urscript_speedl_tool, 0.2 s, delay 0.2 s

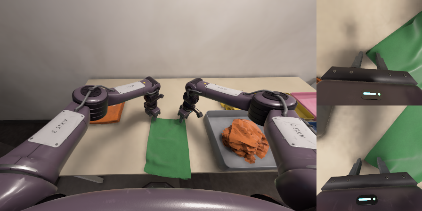R 173 655 421, -3 100 -3, -75 -4 -66, 47. L -39 656 439, 1 100 -1, 66 -1 -75, 39. Base. Head 0 50. Camera 680, 0 77 64, 100 0 0

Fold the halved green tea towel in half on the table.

speedl(in_tool([0.002, 0.000, 0.020, 0.00, 0.00, 0.00]), a=5) # right
rq_move(139) # right
speedl(in_tool([0.001, 0.001, 0.023, 0.00, 0.00, 0.00]), a=5) # left
rq_move(165) # left
set_base([0.000, 0.000, 0.00])
set_head([0.00, 0.00])
